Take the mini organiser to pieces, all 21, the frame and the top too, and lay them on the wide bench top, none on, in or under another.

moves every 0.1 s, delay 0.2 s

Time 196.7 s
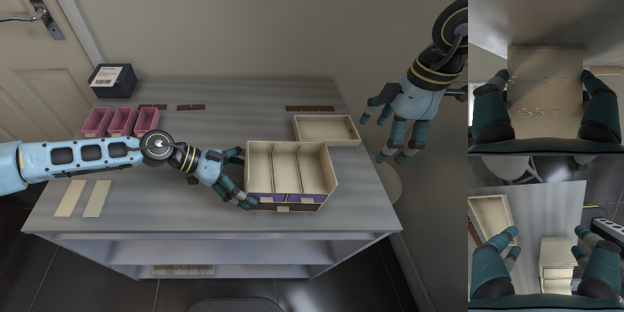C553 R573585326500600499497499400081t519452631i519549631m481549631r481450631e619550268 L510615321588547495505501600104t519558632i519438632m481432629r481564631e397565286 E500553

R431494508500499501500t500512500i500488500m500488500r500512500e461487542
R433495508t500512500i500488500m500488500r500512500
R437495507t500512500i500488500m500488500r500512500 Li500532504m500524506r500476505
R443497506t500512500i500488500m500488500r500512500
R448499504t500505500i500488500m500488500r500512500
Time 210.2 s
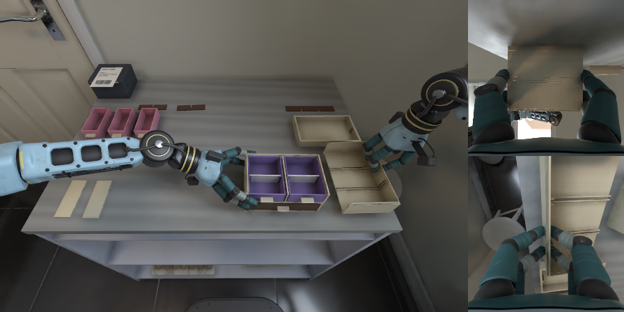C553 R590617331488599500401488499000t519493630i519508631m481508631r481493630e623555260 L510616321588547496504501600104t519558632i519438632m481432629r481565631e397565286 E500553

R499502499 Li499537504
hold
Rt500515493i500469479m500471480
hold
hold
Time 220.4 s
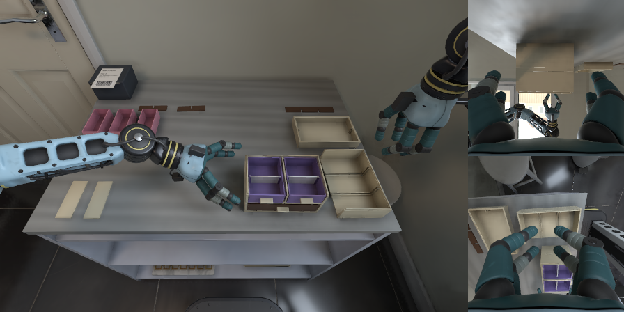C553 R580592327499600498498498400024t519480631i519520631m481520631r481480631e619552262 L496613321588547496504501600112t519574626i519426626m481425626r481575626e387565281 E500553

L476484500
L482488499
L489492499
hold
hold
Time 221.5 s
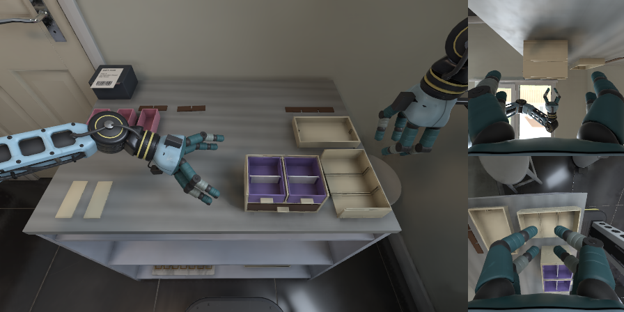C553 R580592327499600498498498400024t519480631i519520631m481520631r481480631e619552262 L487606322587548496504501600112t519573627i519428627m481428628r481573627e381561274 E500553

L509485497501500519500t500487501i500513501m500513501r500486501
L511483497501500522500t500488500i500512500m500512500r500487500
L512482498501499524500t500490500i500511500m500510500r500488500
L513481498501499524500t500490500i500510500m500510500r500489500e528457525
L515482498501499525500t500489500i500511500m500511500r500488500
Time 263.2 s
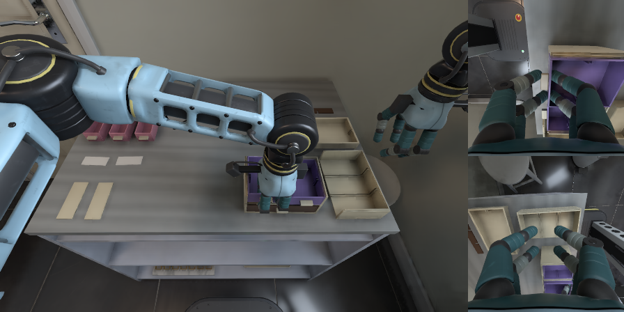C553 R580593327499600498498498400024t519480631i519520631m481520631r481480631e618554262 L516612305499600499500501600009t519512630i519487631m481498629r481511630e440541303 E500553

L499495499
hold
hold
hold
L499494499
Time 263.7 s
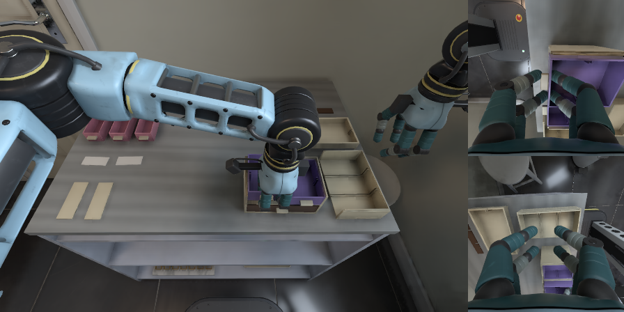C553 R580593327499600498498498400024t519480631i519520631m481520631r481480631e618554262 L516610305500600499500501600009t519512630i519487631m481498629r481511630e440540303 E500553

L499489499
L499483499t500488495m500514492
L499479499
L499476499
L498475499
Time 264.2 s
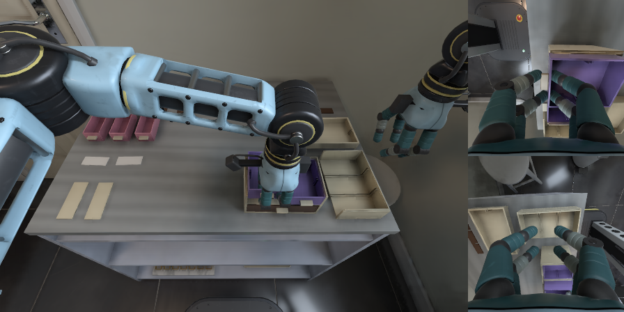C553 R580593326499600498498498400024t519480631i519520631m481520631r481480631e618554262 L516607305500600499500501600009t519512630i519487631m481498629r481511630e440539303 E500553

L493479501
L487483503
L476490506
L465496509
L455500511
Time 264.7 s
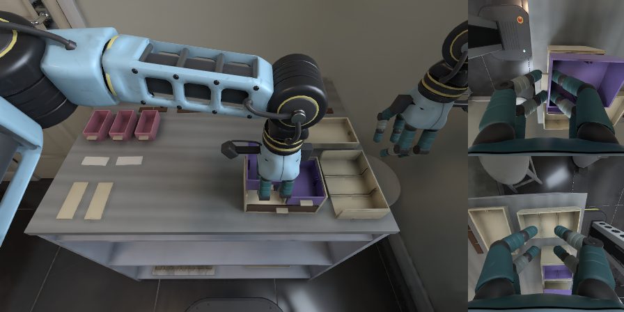C553 R580593327499600498498498400024t519480631i519520631m481520631r481480631e618554262 L514599306500600499501501600009t519512630i519487631m481498629r481511630e438536302 E500553

L447502513
L443504515i500524487m500513492
L441505518
L443506523
L446506528
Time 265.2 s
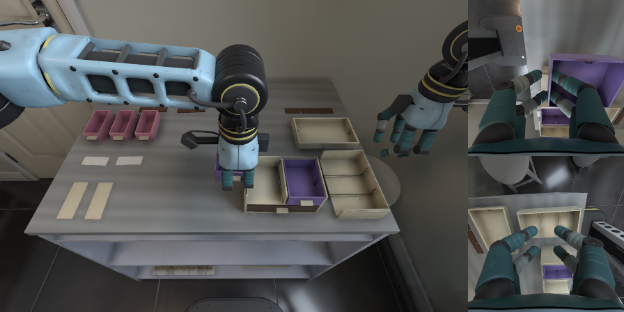C553 R580593326499600498498498400024t519480631i519520631m481520631r481480631e618554262 L496599311500600500501500600009t519512630i519487631m481497629r481510630e422536300 E500553

L451507535
L456508540
L461509545
L465510548
L467510551
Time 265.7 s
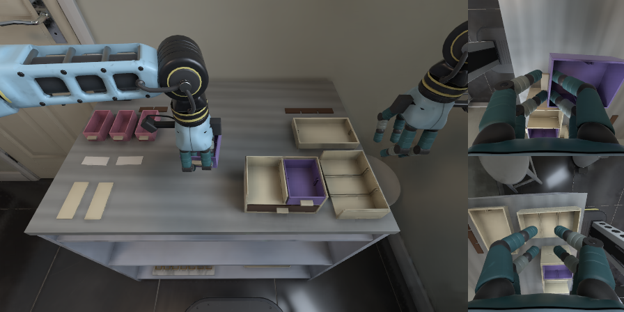C553 R580593327499600498498498400024t519480631i519520631m481520631r481480631e619554262 L477602324500600499501501600009t518512630i519487631m481497629r481510630e406539295 E500553

L469510552t500487494i500524488m500514493r500482491
L469510552501499500500e505506504
L469509552
L470509550
L472509547
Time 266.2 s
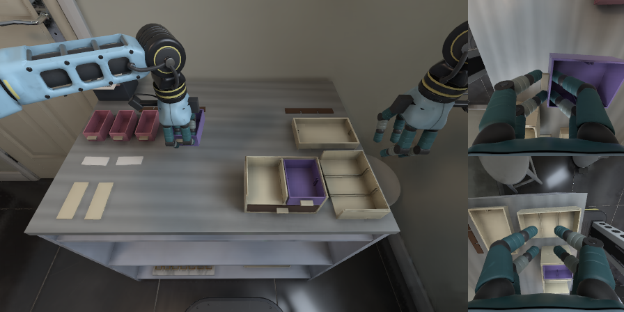C553 R580593326499600498498498400024t519480631i519520631m481520631r481480631e619553262 L464606345500600498500502600008t518512630i519487631m481497629r481510630e405543295 E500553

L476509540
L481509533
L485512525
L489514519
L492518514
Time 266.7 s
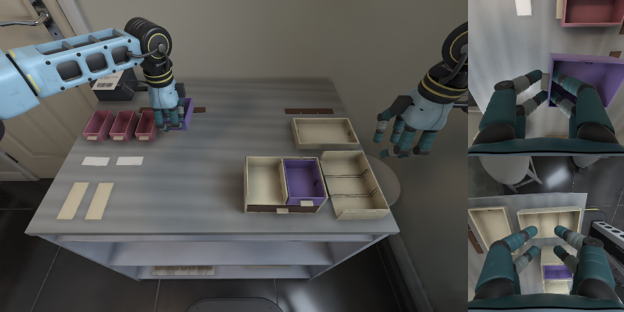C553 R580594326499600498498498400024t519480631i519520631m481520631r481480631e619554262 L455610360500600498500502600008t518512630i519487631m481497629r481510630e409546297 E500553

L494520510
L496522506
L498523503
L499523500
L499523499
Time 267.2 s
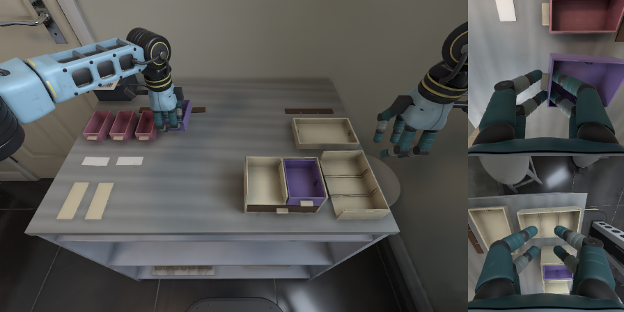C553 R580594326499600498498498400024t519480631i519520631m481520631r481480631e619554262 L453618365500600499500501600008t518512630i519487631m481497629r481510630e412551299 E500553

L499521499
L499518499
hold
hold
hold
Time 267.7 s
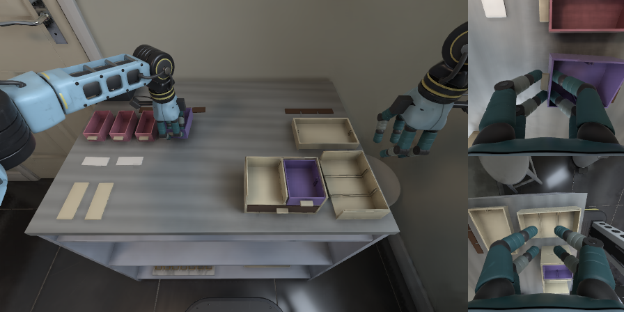C553 R580594326499600498498498400024t519480631i519520631m481520631r481480631e619554262 L452626365500600499500501600008t518512630i519487631m481497629r481510630e413554300 E500553

hold
L500500499
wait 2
L499500499
L499502498
L499503498
L500504498500499500500
L500504499
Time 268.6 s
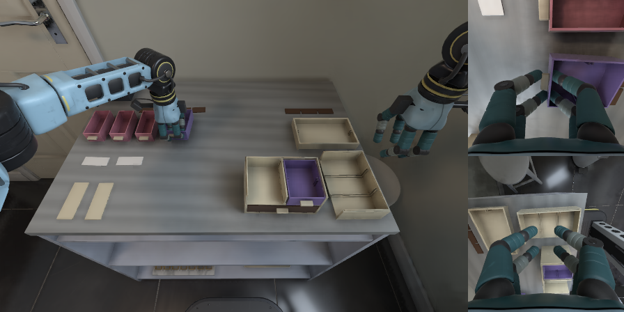C553 R580594326499600498498498400024t519480631i519520631m481520631r481480631e619554262 L453627365500600499500501600008t518512630i519487631m481497629r481510630e413555300 E500553

L500504499
L499504499
L499504499
L499504499
L499504499
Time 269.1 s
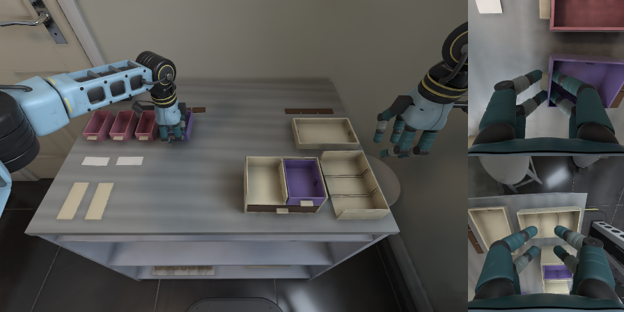C553 R580594326499600498498498400024t519480631i519520631m481520631r481480631e619554262 L453629365500600499499501600008t518512630i519487631m481497629r481510630e414556300 E500553

L499499499
hold
hold
hold
hold
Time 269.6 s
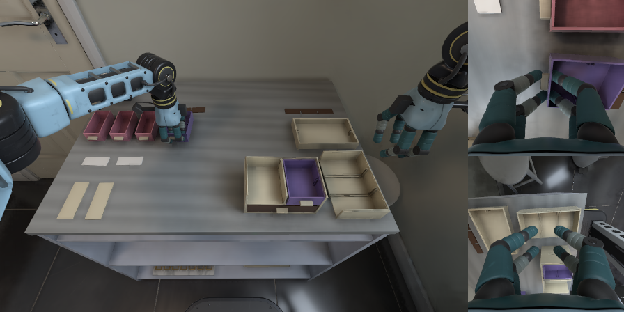C553 R580594327499600498498498400024t519480631i519520631m481520631r481480631e618554262 L452629365500600499499501600008t518512630i519487631m481497629r481510630e414556300 E500553

hold
Lt500489495i500521489m500512493r500485493
Lt500495498i500509496m500505497r500494497
Lt500501500i500499500m500499500r500501500
Lt500503500i500497500m500497500r500503500
Lt500505500i500496500m500495500r500505500
Lt500513500i500488500m500480501r500513500
hold
Lt500507501i500493500r500509501
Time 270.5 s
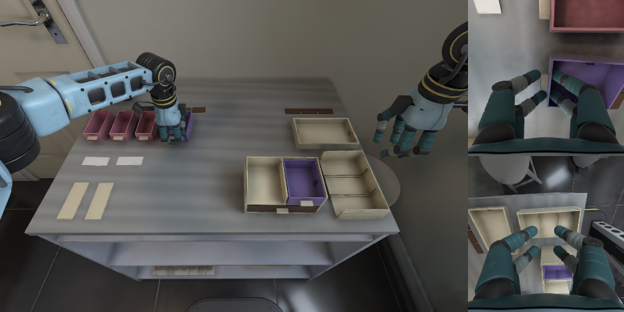C553 R580594326499600498498498400024t519480631i519520631m481520631r481480631e619554262 L452629365500600499499501600020t518518630i519482631m481491630r481516630e414556300 E500553

hold
hold
Lr500501500
L500497499
L500493499m500500501
L500486499
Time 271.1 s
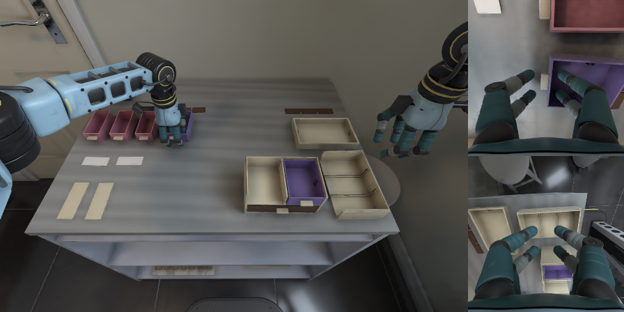C553 R580594326499600498498498400024t519480631i519520631m481520631r481480631e619554262 L453629365500600499499501600034t518525631i519475631m481475631r481525631e414556300 E500553

L499480499
L499475499
L499472499
L499475499
L499480499
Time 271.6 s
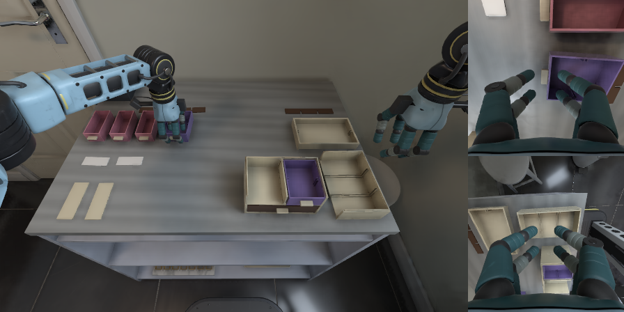C553 R580594326499600498498498400024t519480631i519520631m481520631r481480631e619554262 L453624365500600499499501600034t518525631i519475631m481475631r481525631e413554299 E500553

L500487499
hold
hold
hold
L499499499
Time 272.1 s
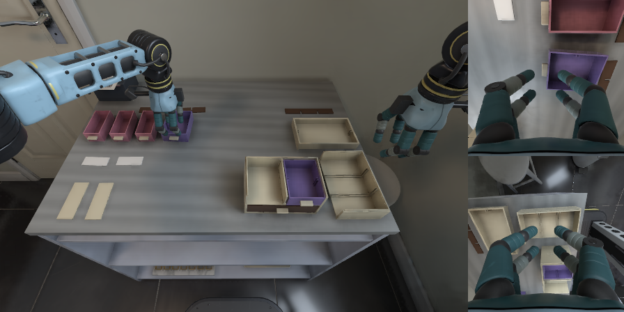C553 R580594326499600498498498400024t519480631i519520631m481520631r481480631e619554262 L453617365500600499499501600034t518525631i519475631m481475631r481525631e412551299 E500553

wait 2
L501498496
L505496492
L511493485
L517490478500501500500
L524486469
L530482461500501500500
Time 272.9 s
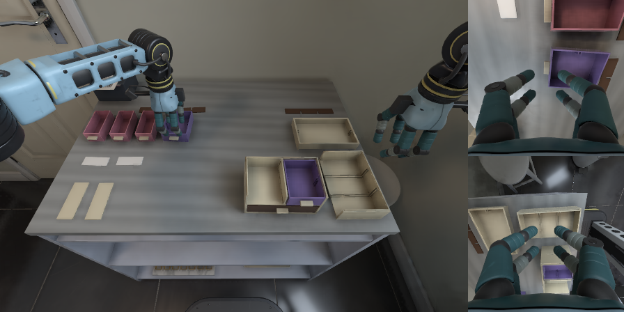C553 R580594326499600498498498400024t519480631i519520631m481520631r481480631e619554262 L454616364500600499499501600034t518525631i519475631m481475631r481525631e412550299 E500553

L536480454
L539478450
L541477449
L542476449499501500500
L544477449
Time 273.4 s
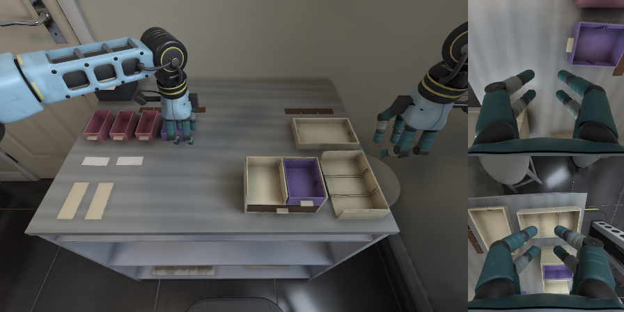C553 R580594326499600498498498400024t519480631i519520631m481520631r481480631e619554262 L466610350499600500500500600034t518525631i519475631m481475631r481525631e408546297 E500553

L545478450499501500500
L548481451e524485507
L551483454
L555487457
L558489461
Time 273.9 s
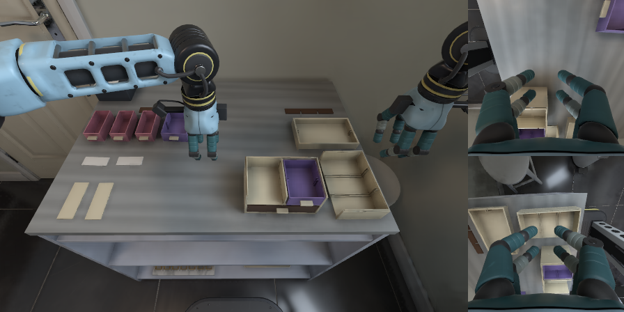C553 R580594326499600498498498400024t519480631i519520631m481520631r481480631e618554262 L483601331499600500501500600034t518525631i519475631m481475631r481525631e413541298 E500553

L561492466
L563495470
L564498473
L564499474
L561500475
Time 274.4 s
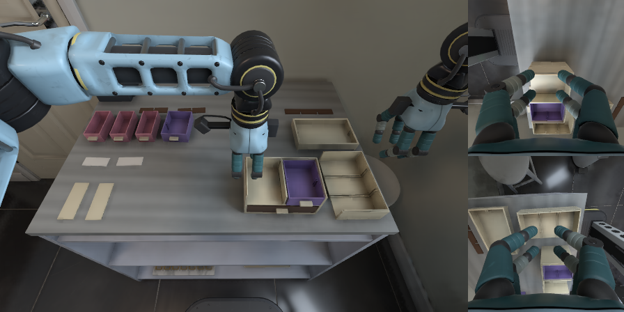C554 R584593327499600498498498400024t519480631i519520631m481520631r481480631e622552262 L508596318499600500501500600034t518525631i519475631m481475631r481525631e433536303 E500553

L557500477
L548500481
L540501484
L530505488
L523510491
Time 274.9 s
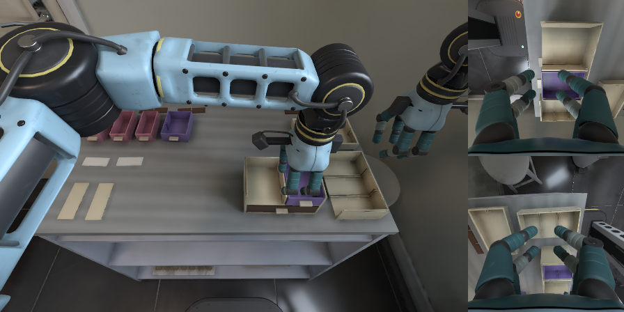C554 R584593327499600498498498400024t519480631i519520631m481520631r481480631e621552262 L531596309498600499501501600034t518525631i519475631m481475631r481525631e455537301 E500553

L515515494
L508519497
L503520498
L500518499
L499513499
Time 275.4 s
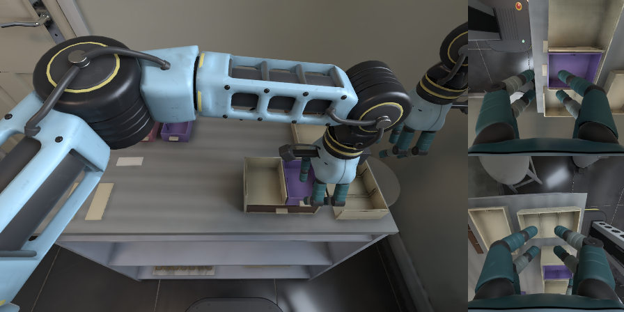C554 R583593327499600498498498400024t519480631i519520631m481520631r481480631e621552262 L541600306499600499501501600034t518525631i519475631m481475631r481525631e464539299 E500553

hold
hold
hold
hold
hold
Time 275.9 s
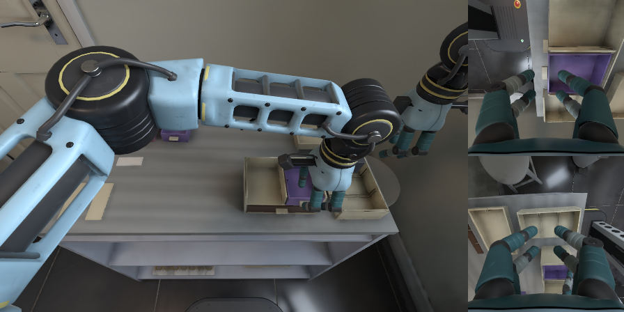C554 R583593327499600498498498400024t519480631i519520631m481520631r481480631e621552262 L541605305499600500501501600034t518525631i519475631m481475631r481525631e465541299 E500553

L499501499
L499504499
L499506499
L499507499
L499507499
L498508499
L498508498
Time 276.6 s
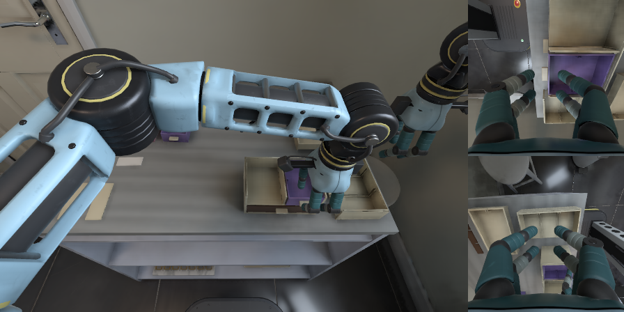C554 R583593327499600498498498400024t519480631i519520631m481520631r481480631e621552262 L541607305499600499501501600034t518525631i519475631m481475631r481525631e465542299 E500553

L499508498
L499507498
L499507499
L499507499
L499508499
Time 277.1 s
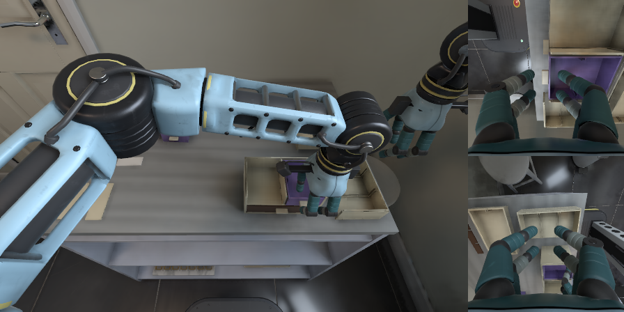C554 R583593327499600498498498400024t519480631i519520631m481520631r481480631e621552262 L541610305499600500501500600034t518525631i519475631m481475631r481525631e465543300 E500553

L499508498
L499508498
L499507499
hold
L500502499
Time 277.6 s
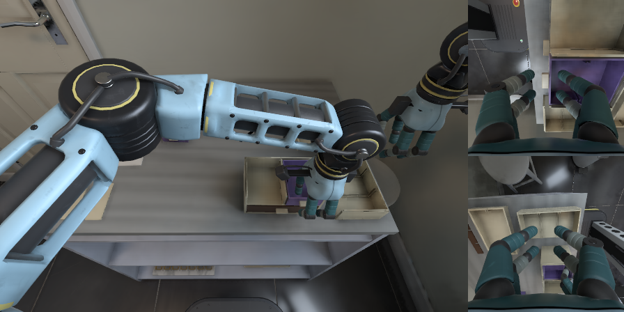C554 R583593327499600498498498400024t519480631i519520631m481520631r481480631e621552262 L541613305499600499501501600034t518525631i519475631m481475631r481525631e465545300 E500553

hold
hold
hold
Lt500495500i500505500m500506500r500495500
hold
Lt500495500m500506500
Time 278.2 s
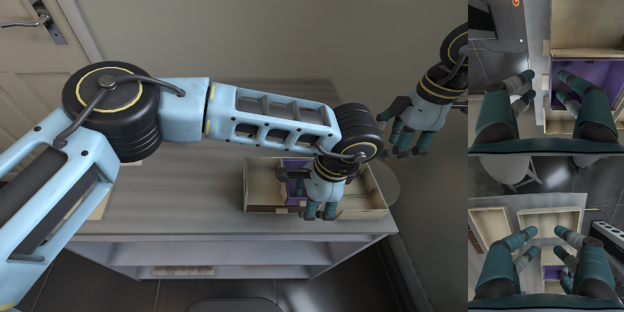C554 R583593327499600498498498400024t519480631i519520631m481520631r481480631e621552262 L541615305499600499501501600034t518525631i519475631m481475631r481525631e466545300 E500553

Lt500495500i500505500m500506500r500495500
Lt500495500i500505500m500506500r500496500
Lt500495500m500506500r500496500
Lt500495500i500505500m500506500r500496500
Lt500495500i500505500m500506500r500496500
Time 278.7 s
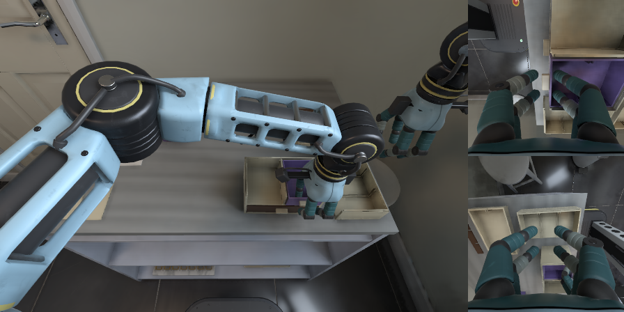C554 R583593327499600498498498400024t519480631i519520631m481520631r481480631e621552262 L541615305499600499501501600020t518518631i519482631m481483631r481519631e466545300 E500553

Lt500495500i500505500m500506500r500496500
Lt501500500i500499500m500506500r500496500
Lt500501499i500500499m500506499r500495500
Li500500499r500495500
Lt500494498i500509497m500506497r500494498
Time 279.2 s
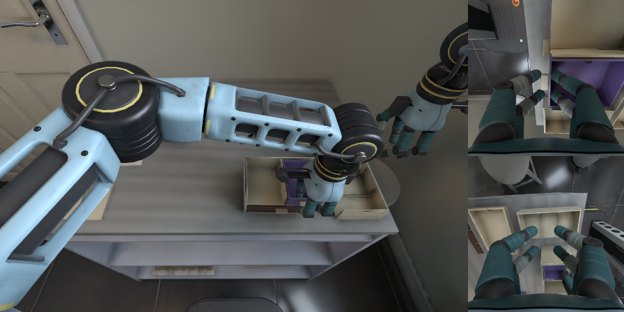C554 R583593327499600498498498400024t519480631i519520631m481520631r481480631e621552262 L541615305499600500501501600012t518513632i519485632m481492632r481514631e466545300 E500553

Lt500488496i500517494m500513493r500487494
Lt500484494i500525489m500519488r500479489
Lm500519489r500479489
Lt500486494i500524488m500518489r500480489
L499499499
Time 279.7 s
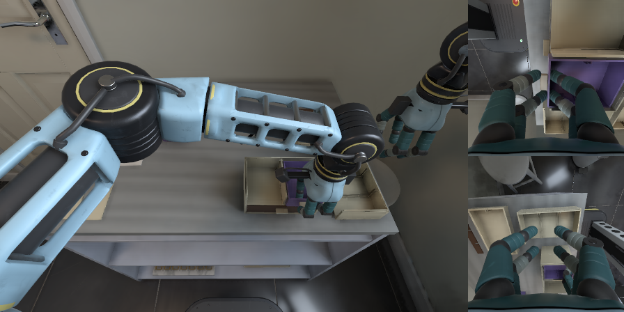C554 R583593327499600498498498400024t519480631i519520631m481520631r481480631e621552262 L541615305499600500501501600009t519511630i519485631m481497630r481511631e466545300 E500553

L499497499m500517490
L499495499r500481490
L499493499
L499492499
L499491499
L499491499
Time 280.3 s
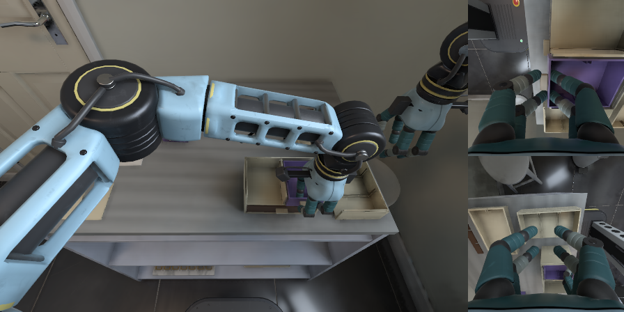C554 R583593327499600498498498400024t519480631i519520631m481520631r481480631e621552262 L541614305499600499501501600009t519510630i519486631m481497629r481510630e465545300 E500553

L499491498
L499491498500501500500
L499491498
L499492499
hold
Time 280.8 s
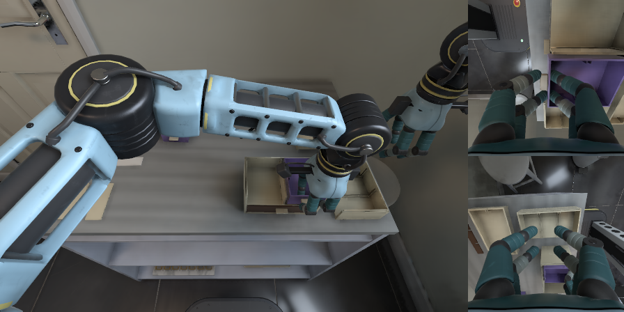C554 R583593327499600498498498400024t519480631i519520631m481520631r481480631e621552262 L541610305499600499501501600009t519510630i519486631m481497629r481510630e465544300 E500553

hold
L500498499
hold
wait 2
L499494499
L499489499
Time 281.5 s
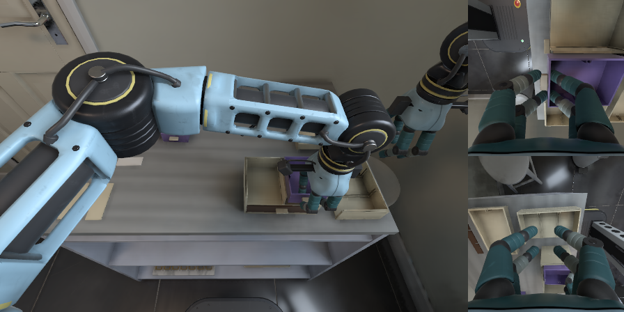C554 R583593327499600498498498400024t519480631i519520631m481520631r481480631e621552262 L541609305499600499502501600009t519510630i519486631m481497629r481510630e465543299 E500553

L499482499t500486493i500525488m500516491
L498478499
L498476499
L498475499
L494477501
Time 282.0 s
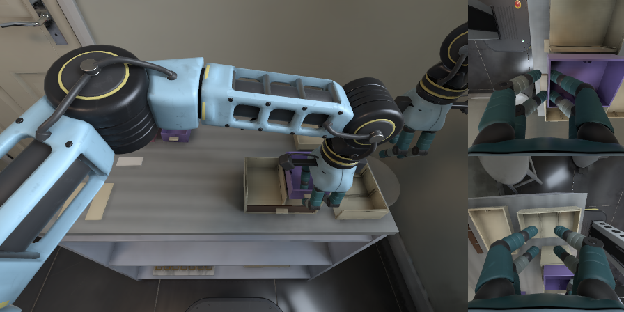C554 R584593327499600498498498400024t519480631i519520631m481520631r481480631e621552262 L541603305499600499502501600009t519510630i519486631m481497629r481510630e465540299 E500553

L488480504
L479486507
L469492511
L459497515
L450499518
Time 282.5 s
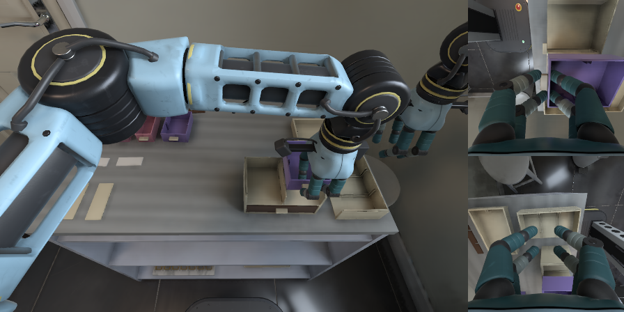C554 R583593327499600498498498400024t519480631i519520631m481520631r481480631e621552262 L537596306500600500502501600009t519510630i519486631m481497629r481510630e462537300 E500553

L445500520
L443500521
L442501523
L442501525
L443503528
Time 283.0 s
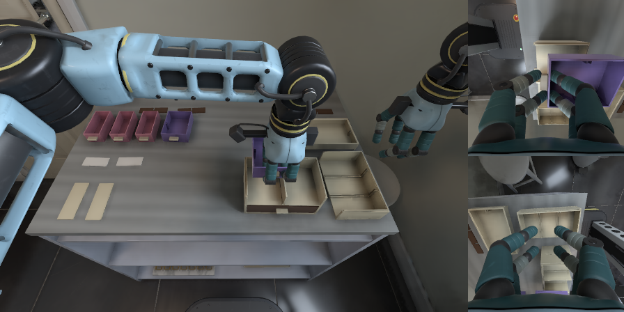C554 R584593327499600498498498400024t519480631i519520631m481520631r481480631e621552262 L519596314500600500502500600008t519510630i519486631m481497629r481510630e444536303 E500553

L446503533
L451504539
L458505545i500525487m500515491r500482491
L465506550
L471507554501499500500
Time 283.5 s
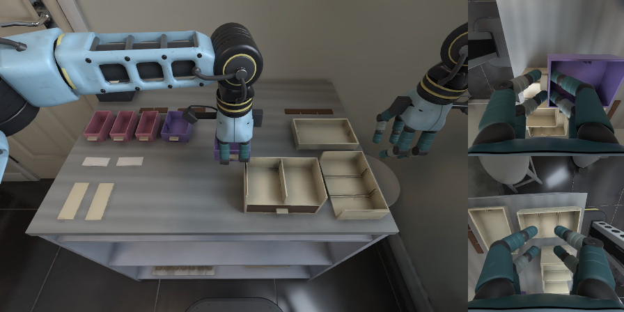C554 R584593327499600498498498400024t519480631i519520631m481520631r481480631e622552262 L499597327500600499502501600008t519510630i519486631m481497629r481510630e426538302 E500553

L476507556
L478507557
L479508555
L480509551501499500500
L484510543
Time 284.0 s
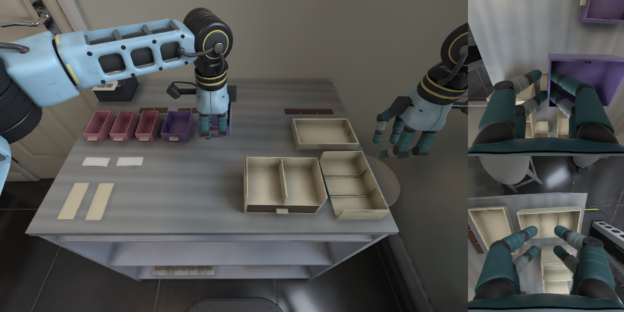C554 R584593327499600498498498400024t519480631i519520631m481520631r481480631e622552262 L489600348500600499501501600008t519510630i519486631m481497629r481510630e425541302 E500553

L487512533
L491515524
L493518518
L495521512
L497522508
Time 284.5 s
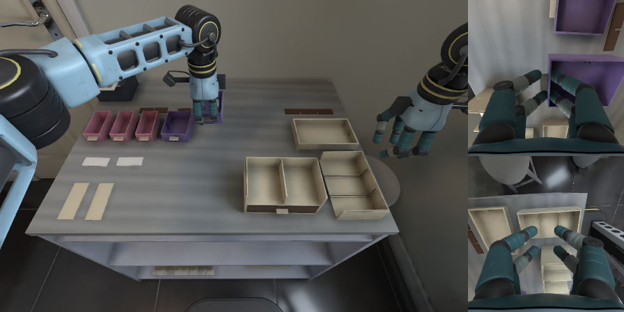C554 R584593326499600498498498400024t519480631i519520631m481520631r481480631e622552262 L483605363500600498501502600008t519510630i519486631m481497629r481510630e432546304 E500553

L498523504
L499524501
L499524500t500485493m500514492
L499525499
L499525500
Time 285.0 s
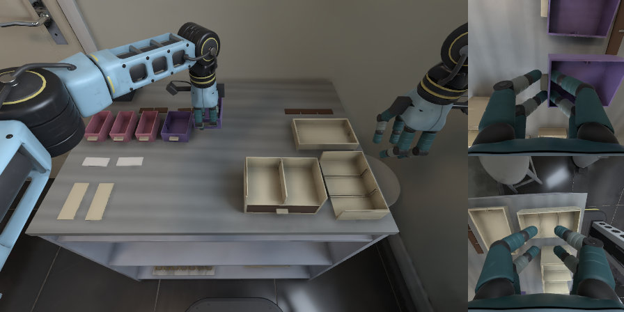C554 R584593327499600498498498400024t519480631i519520631m481520631r481480631e622552262 L482614366500600499501501600008t519510630i519486631m481497629r481510630e434550304 E500553

L499524499
L500522499
L500518499501500500500
L500512498
L499506499
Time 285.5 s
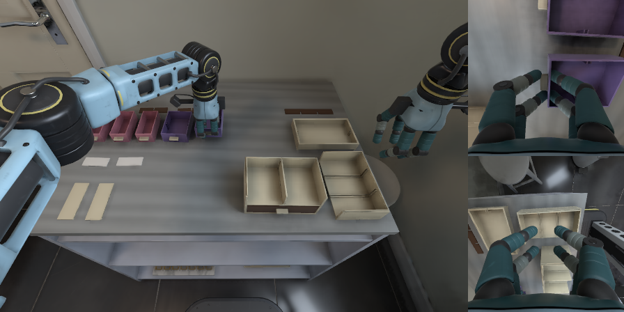C554 R584593327499600498498498400024t519480631i519520631m481520631r481480631e622552262 L482623366500600499501501600008t519510630i519486631m481497629r481510630e436554304 E500553

hold
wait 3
L499500498
L499502498
L499503498i500526487m500514493r500483492
L499504498
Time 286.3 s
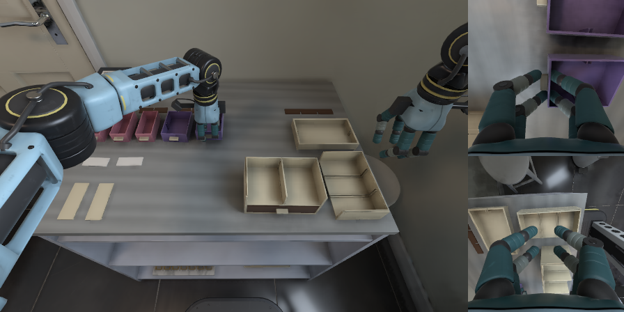C554 R584593327499600498498498400024t519480631i519520631m481520631r481480631e622552262 L482626366500600500501500600008t519510630i519486631m481497629r481510630e436556304 E500553

L499503499
L499503499
L499503499
L499504498
L499504498
